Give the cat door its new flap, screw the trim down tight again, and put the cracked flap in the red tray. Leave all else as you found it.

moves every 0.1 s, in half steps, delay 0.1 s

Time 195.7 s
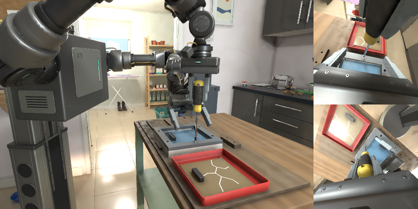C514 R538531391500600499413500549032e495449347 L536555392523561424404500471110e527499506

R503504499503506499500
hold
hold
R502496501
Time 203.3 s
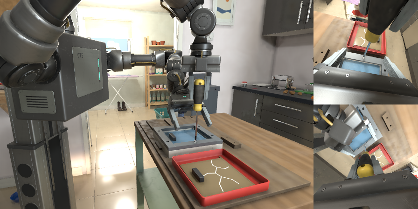C514 R538530389500600500600500499032e488440350 L537555392523561424404500471110e527499506

R502500501500378500500
R501498503500378500500
R501500503501384498500
R499506502500424500500
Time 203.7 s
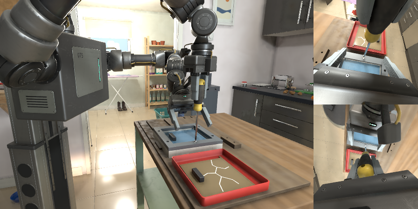C514 R538530390500600500566500575032e487438353 L537555392523561424404500471110e527499506

R500512500500470500500
R501510498500496500500
R500506500
hold
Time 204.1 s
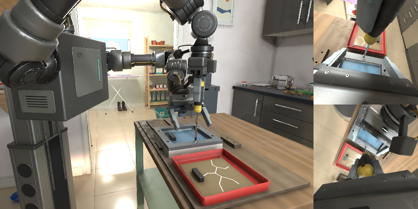C514 R538531390500600500546500589032e487437355 L536555392523561424404500471110e527499506

hold
R500506500500548500500
R501506498500598500500
R499506497502624501500
R499506497502624501500
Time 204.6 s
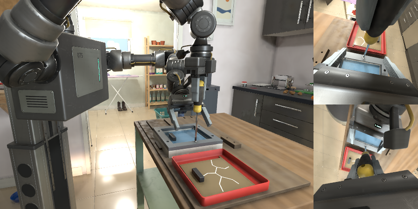C514 R538531390500600499572500570032e488438353 L536555392523561424404500471110e527499506

R498506499502624501500
R498506499502626501500
R497506501502626501500
R497506501503626499500
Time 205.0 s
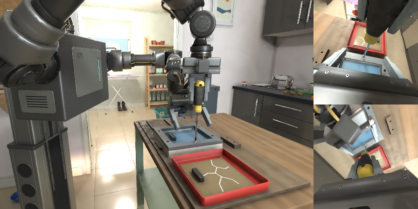C514 R538531389500600500600500491032e491443349 L536555392523561424404500471110e527499506

R497506501503626499500
R499506502502624501500
R499506502502626501500
R498506504502626501500e505510494
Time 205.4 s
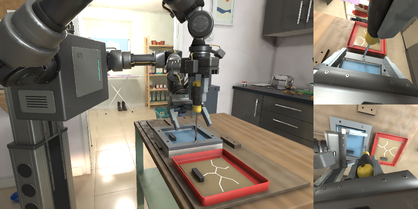C514 R537531389500600500557500418032e494448346 L536555392523561424404500471110e527499506

R500506504502626501500
R500506504502626501500e501500503
R501506503502626501500e502502501
R501506503502624501500e500500500
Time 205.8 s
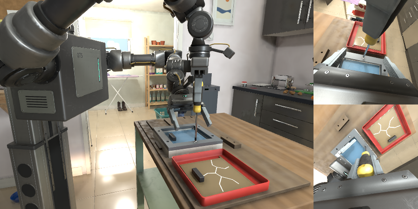C514 R537531390500600500473500404032e495449345 L536555392523561424404500471110e527499506

R503506503500626500500e503508497
R503506503500626500500e502504501
R504506502502626501500e503506497
R504506500503624499500e501502498
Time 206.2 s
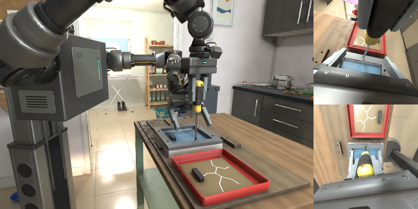C514 R537532390500600499409500459032e495449346 L536555392523561424404500471110e527499506

R504506500502626501500
R504504500500616500500e501502498
R503498499500578500500
R500492500501524498500
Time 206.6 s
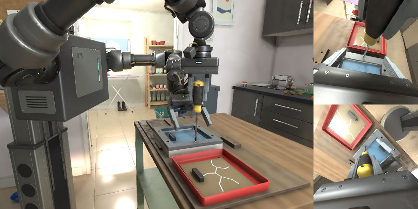C514 R538532390500600500409500541032e495449346 L536555392523561424404500471110e527499506

R500490500501460498500e489484504
R497492501501408498500e489480506
R496498500500382500500
R497498501500378500500
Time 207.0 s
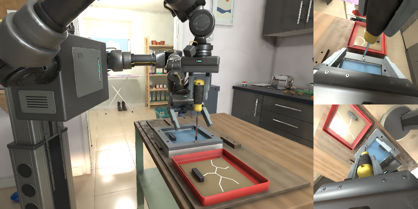C514 R538530391500600500403500524032e493447347 L537555392523562424404500471110e527499506

R498500499500378500500
R496500498500378500500
R496498498498378499500e482474516
R498498499499378497500
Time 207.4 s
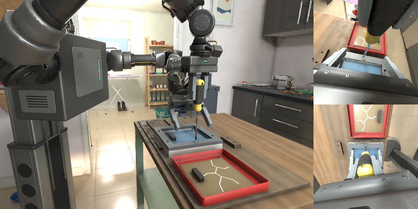C514 R537531390500600500419500441032e491443348 L537555392523561424404500471110e527499506

R499498497501376498500
R499500497500376500500e492492503
R500498496500376500500e500500500
R501500498500378500500e501502498
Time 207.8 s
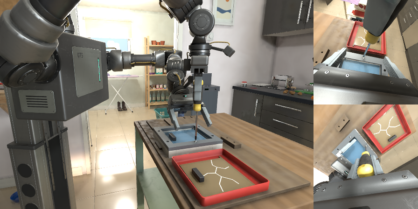C514 R537530390500600500493500400032e488439351 L536555392523561424404500471110e527499506

R501500498500378500500e500500500
R501500498500376500500e503504499
R501498498500378500500
R503498499500378500500e502500501
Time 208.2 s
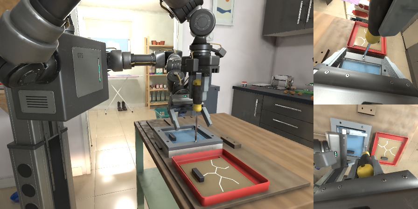C514 R537530389500600500572500431032e488440350 L537555392523561424404500471110e527499506

R503498499500376500500e502500501
R503500499500378500500e504506495
R502500501500376500500
R501500503500378500500e501500503
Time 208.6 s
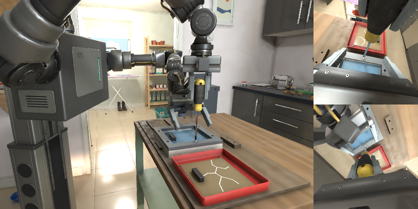C514 R538530389500600500599500510032e489440351 L537555392523561424404500471110e527499506

R501498503500378500500
R502500501501384498500
R502506501500426500500
R500512500500470500500
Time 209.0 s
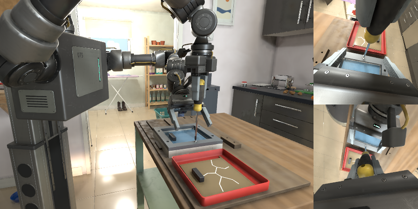C514 R538530390500600500558500582032e488438352 L537555392523561424404500471110e527499506

R499512502
hold
R500506500
hold
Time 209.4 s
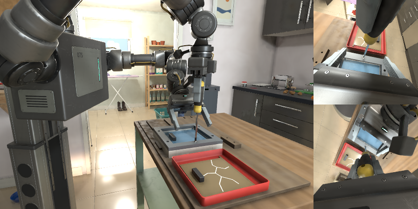C514 R538532390500600500546500589032e488438353 L536555392523561424404500471110e527499506

hold
R500506500500548500500
R498506499500598500500
R498506499500624500500
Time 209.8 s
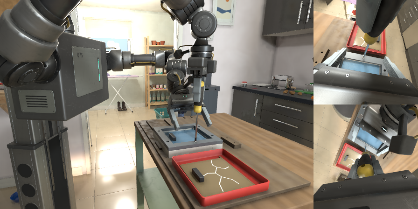C514 R538532390500600500555500583032e488439353 L536555392523561424404500471110e527499506

R499506497503626499500
R497506497503624499500
R498506499502626501500
R498506499502626501500
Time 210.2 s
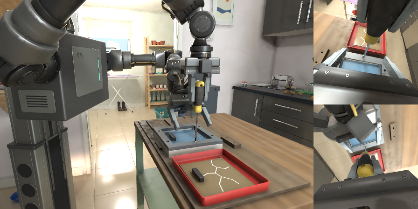C514 R538532389501600500599500512032e491443348 L536555392523561424404500471110e527499506

R497506501502626501500
R497506501502626501500
R497506501502626501500e509518489
R499506502502624501500e502506495
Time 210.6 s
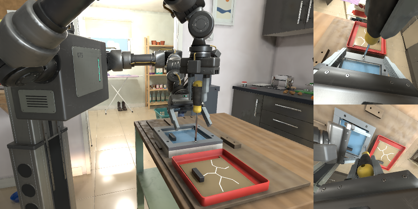C514 R537532389500600499573499431032e494448345 L536555392523561424404500471110e527499506

R498506504502626501500e501504498
R500506504500626500500e502504501
R500506504500626500500e503506499
R500506504502624501500e503504499
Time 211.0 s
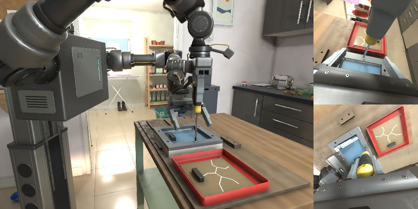C514 R537532390500600500494500400032e494449345 L536555392523561424404500471110e527499506

R501506503502624501500e503506497
R503506503502624501500e503504499
R503506503502626501500e503506497
R504506502502626501500e503504499
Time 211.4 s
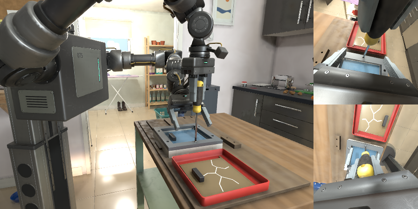C514 R537532390500600500420500440032e495449346 L536555392523561424404500471110e527499506

R504506502502626501500e501502498
R504506502503626499500e502504496
R504504502501616498500
R503498499500578500500
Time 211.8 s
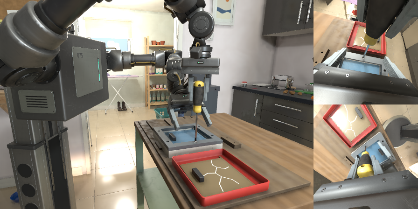C514 R537532390500600500403500522032e495449346 L536555392523561424404500471110e527499506

R503492499502524501500
R500490500503458499500
R497492501501408498500
R496496500500384500500
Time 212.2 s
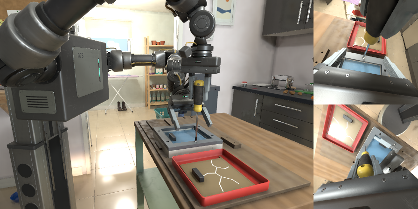C514 R538531391500600500409500542032e495449346 L537555392523562424404500471110e527499506

R496498500500380500500
R498500499500378500500
R498500499499376497500
R496500498501376498500e483474512
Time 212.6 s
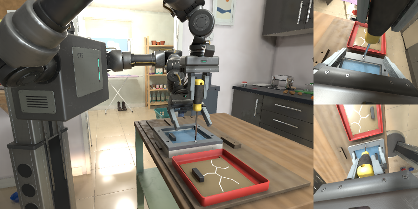C514 R537530390500600500408500461032e493446347 L537555392523561424404500471110e527499506

R496498498500378500500
R499498497500378500500
R499498497501376498500
R502500496501378498500e491490505
